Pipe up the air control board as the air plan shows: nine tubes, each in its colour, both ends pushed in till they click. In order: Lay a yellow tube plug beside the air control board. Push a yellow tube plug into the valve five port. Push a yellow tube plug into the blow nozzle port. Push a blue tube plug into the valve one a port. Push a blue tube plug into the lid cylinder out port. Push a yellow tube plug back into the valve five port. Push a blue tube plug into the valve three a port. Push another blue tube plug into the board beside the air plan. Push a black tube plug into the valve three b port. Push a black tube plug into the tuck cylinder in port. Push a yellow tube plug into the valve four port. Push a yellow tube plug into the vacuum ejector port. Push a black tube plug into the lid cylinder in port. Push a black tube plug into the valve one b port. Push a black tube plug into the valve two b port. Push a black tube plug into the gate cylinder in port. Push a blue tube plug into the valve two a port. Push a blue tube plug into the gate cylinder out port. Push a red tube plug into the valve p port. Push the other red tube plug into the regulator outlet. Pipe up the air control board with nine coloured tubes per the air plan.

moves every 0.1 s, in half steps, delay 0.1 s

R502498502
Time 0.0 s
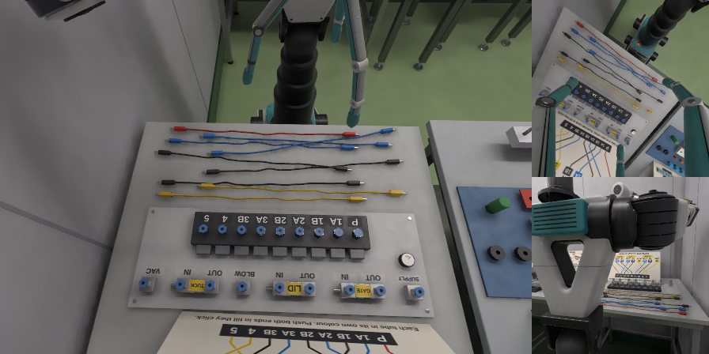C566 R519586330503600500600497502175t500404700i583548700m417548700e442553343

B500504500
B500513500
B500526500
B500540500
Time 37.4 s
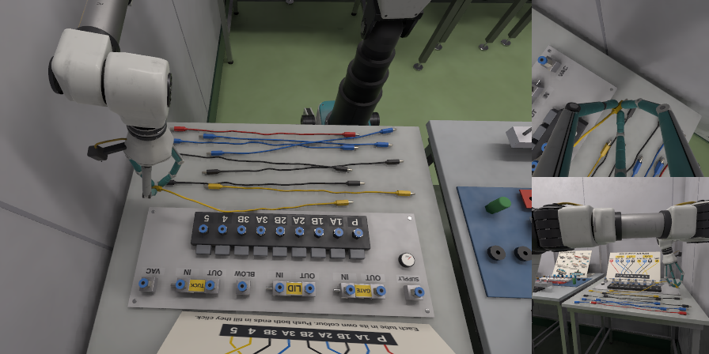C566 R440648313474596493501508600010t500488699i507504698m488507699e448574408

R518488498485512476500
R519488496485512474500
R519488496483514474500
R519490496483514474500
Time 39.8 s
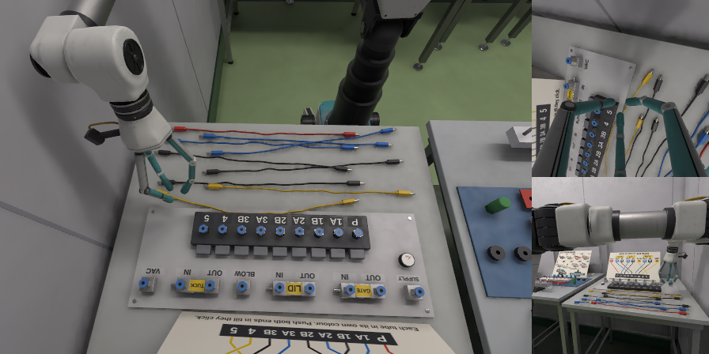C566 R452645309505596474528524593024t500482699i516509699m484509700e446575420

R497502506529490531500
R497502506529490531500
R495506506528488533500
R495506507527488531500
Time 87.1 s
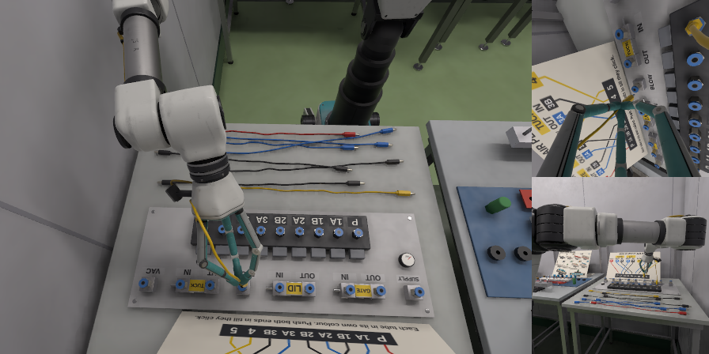C566 R489639264517576437576530557000t500496699i503504700m495504700e453579396

R502504500499500510500
R504506500498500514500
R504508500498500516500
R502504500499500512500
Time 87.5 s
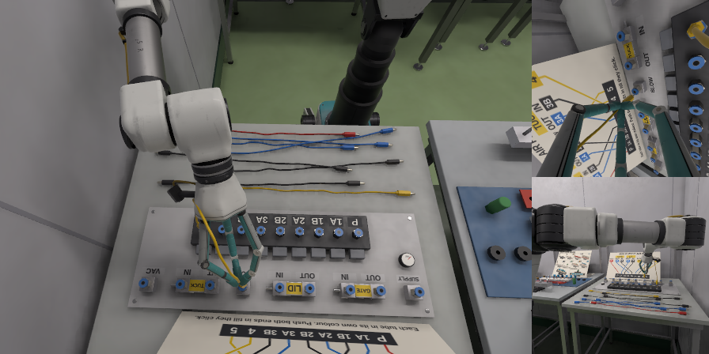C566 R489640263512576437574536557000t500496699i503504700m495504700e453579395

hold
hold
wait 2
R502496500
R500498500
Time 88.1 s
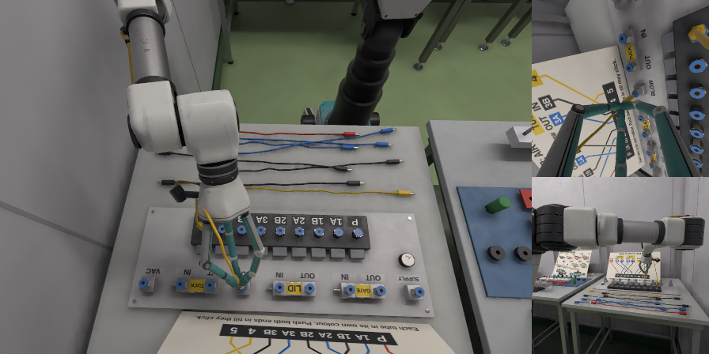C566 R488641263510577436573538557000t500496699i503504700m495504700e453579394

R500500500
R500502500
hold
R502502502
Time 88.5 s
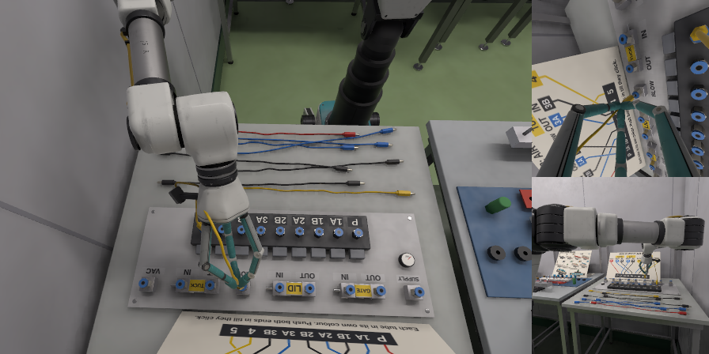C566 R488641263510577436573538557000t500496699i503504700m495504700e453579394

R504502502
R502504502
R502504502
R502506502t500511496i488491494m514491493
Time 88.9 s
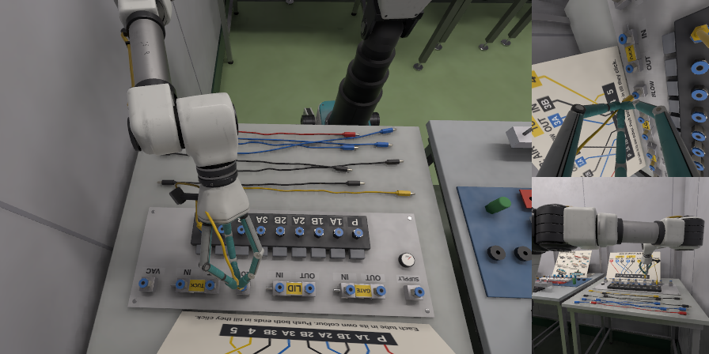C566 R488642263510576436573538557000t500495699i503503700m495504700e453580394

R502508502t500513495i485490493m516489492
R502510502t500515494i483488491m519488490
R502496502500500500500t500517493i480487490m521487489
Rm522486489
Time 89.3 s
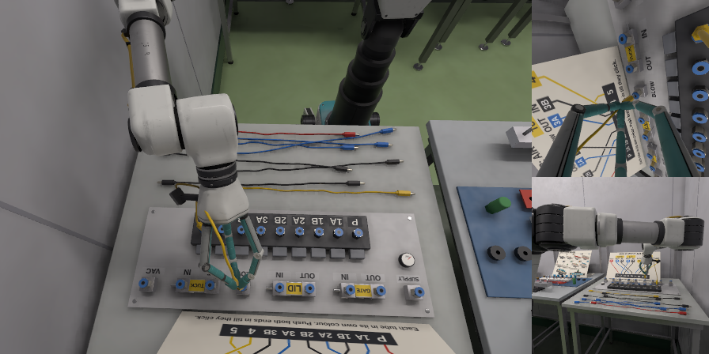C566 R488642263510576436573538557000t500496699i503503699m495504700e453580394

Ri480487490
hold
hold
hold
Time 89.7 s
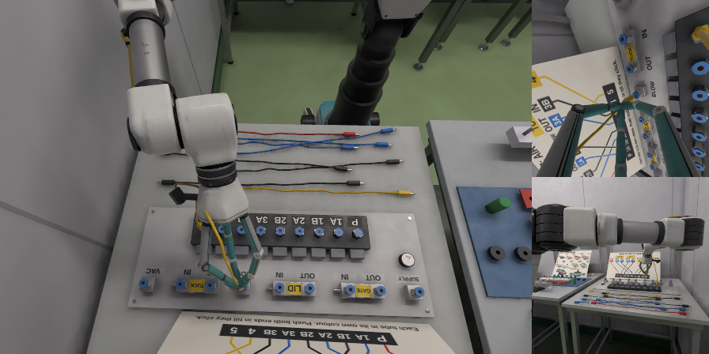C566 R488642263510576436573538557000t500496699i503503699m495504700e453580394

R504496502t500514495i483489492m518488491
Rt500510497i489492495m512491494
R506494505t500512496i487491494m515490493
Rt500510496i489492495m512491494
hold
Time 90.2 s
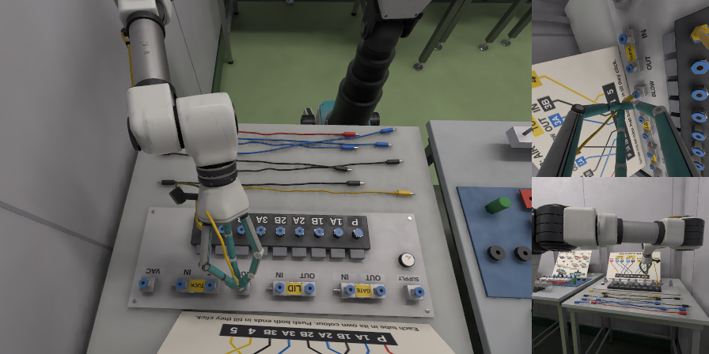C566 R488642263510576436573538557000t500495700i503503700m495504700e453580394

hold
hold
R504494502
hold
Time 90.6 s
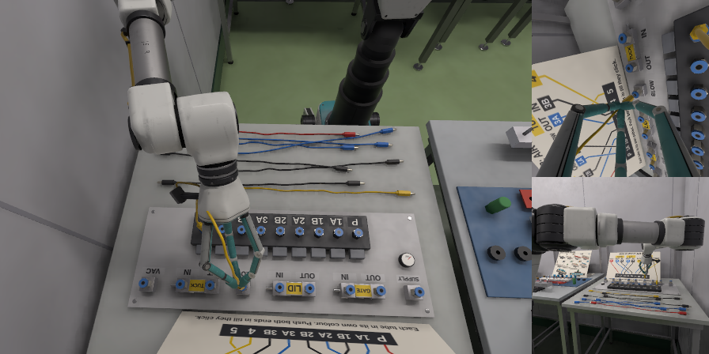C566 R488641263510576436573538557000t500495699i503503700m495504700e453580394

R506494505
hold
hold
hold
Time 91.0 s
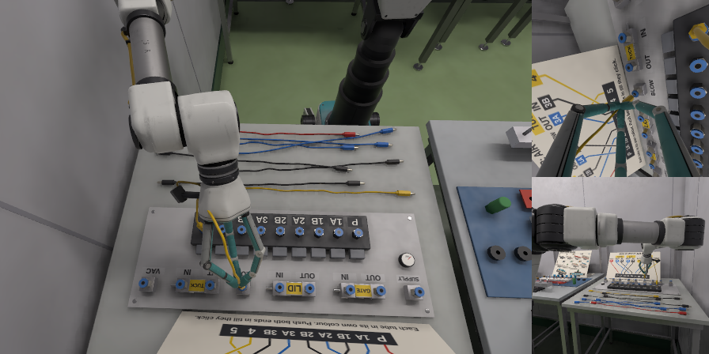C566 R489641263510576436573538557000t500495699i503503700m495504700e453580394

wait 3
R504498504
hold
R503500506
R502500504
R502502504
R504502502
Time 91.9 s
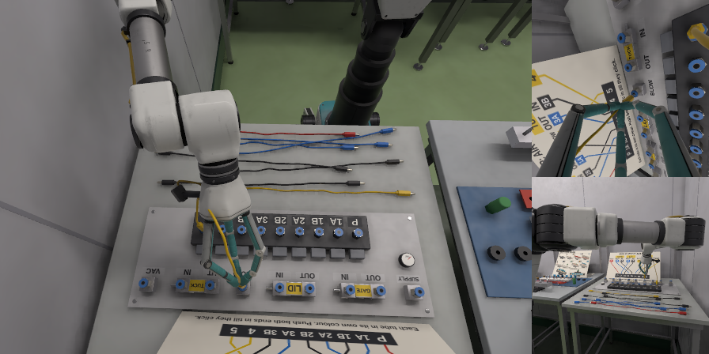C566 R489641264510576436573538557000t500495699i503503700m495504700e453580395

R504504502
R504504502
R502504502
R502504502
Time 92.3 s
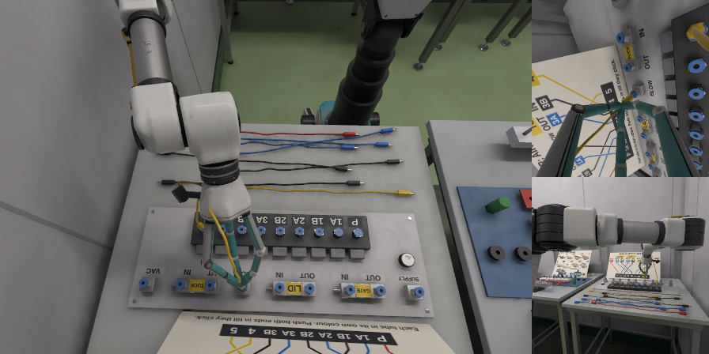C566 R489642264510576436573538557000t500495699i503503700m495504700e453580395

R502506502
R502506502502500502500t500512496i487491494m515490493
R502506502t500514494i484489492m518489491
R502496502500500500500t500516494i482488491m520487490
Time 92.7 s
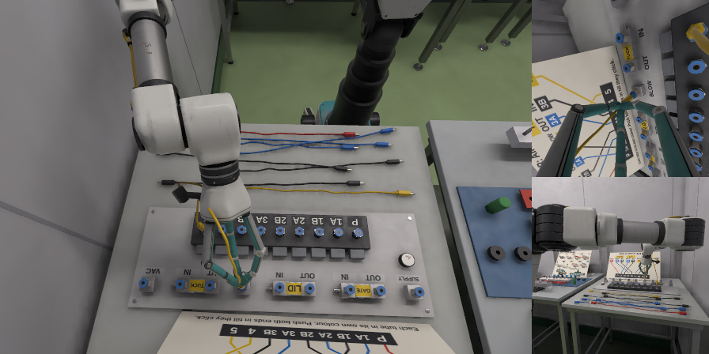C566 R489643264510576436573538557000t500495699i503503699m495504700e453580394

Rt500517493i481487490m521487489
hold
hold
hold
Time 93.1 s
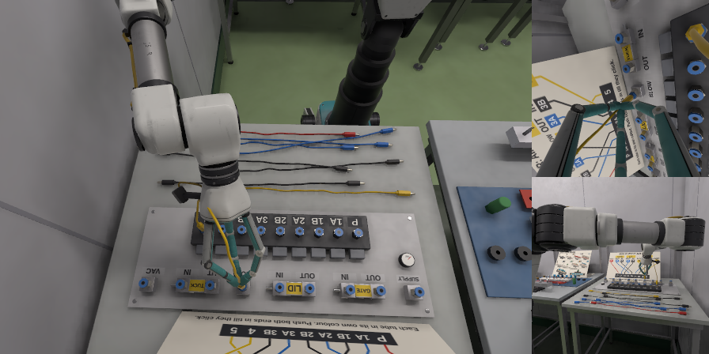C566 R489643264510576436573538557000t500495699i502503699m495504700e453580395

hold
R504496502t500513495i486490493m516489492
R504498502
R504500502i485490493m517489492
R504502502
R502502502i485489492
R502504502502500500500
Rt500515494i483489491m519488490
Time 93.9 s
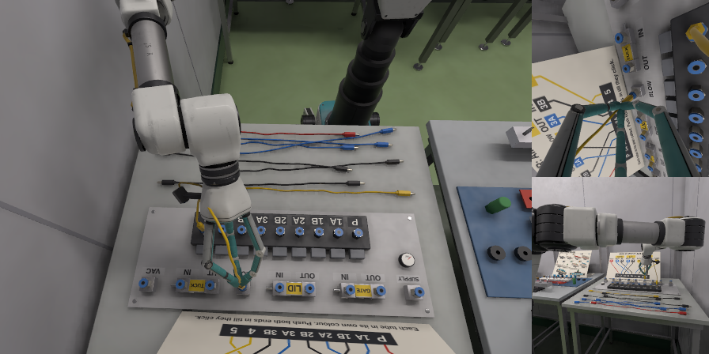C566 R489643264510576436573538557000t500495699i502503699m495504700e453580395

Rt500518493i480487490m522486489
Rt500521491i476485487m525484486
Rt500523490i473483485m529482484
Rt500526488i471481482m532481481
Rt500528487i468480480m534479479
hold
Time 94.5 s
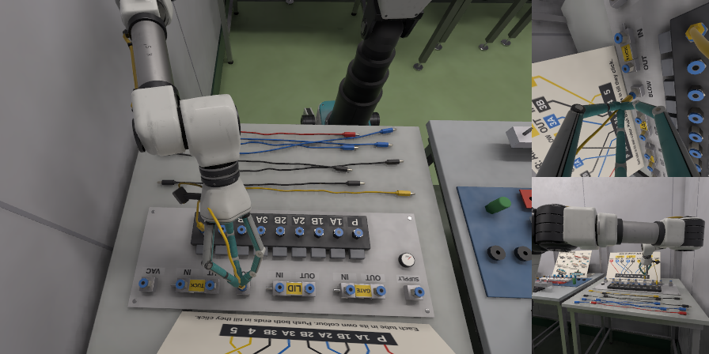C566 R489644264510576436573538557000t500496699i502503699m496504700e453580394

hold
R502502502
R502504502
R502506502
R502508502
R502510502
hold
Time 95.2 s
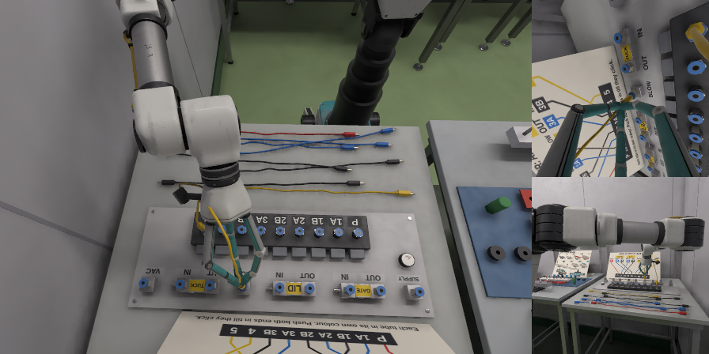C566 R489644264510576436573538557000t500496699i502503699m496503699e453580394

R500510504
R500512504
hold
R502510504
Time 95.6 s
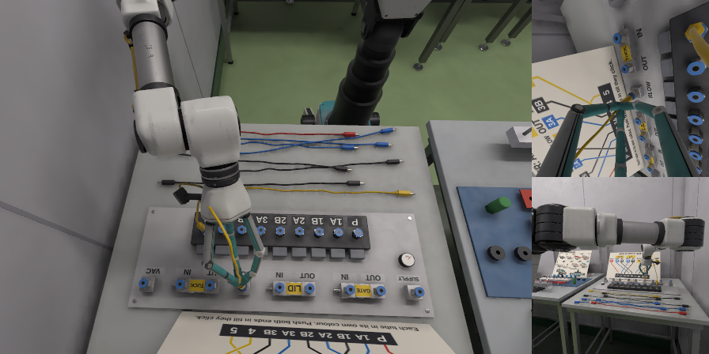C566 R489644264510576436573538557000t500496699i501503699m496503699e453580394

hold
hold
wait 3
R500510502
R502512502
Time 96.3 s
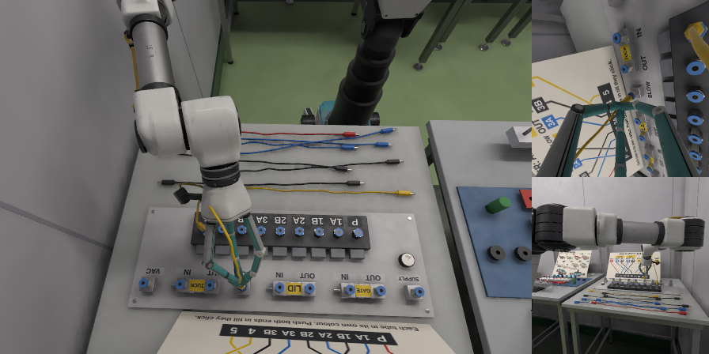C566 R489645264510576436573538557000t500496699i501502698m496503699e453581395

R502514504
R502516504502500502500
R500518504
R500518504
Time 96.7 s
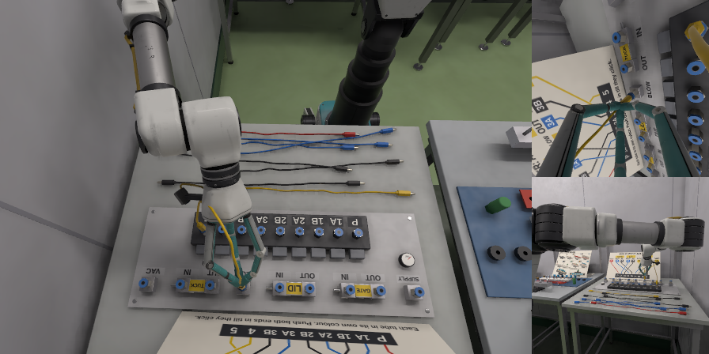C566 R489645264510576436573538557000t500496699i500502698m495502699e453581395

R500518502
R500520502i471480482
hold
hold
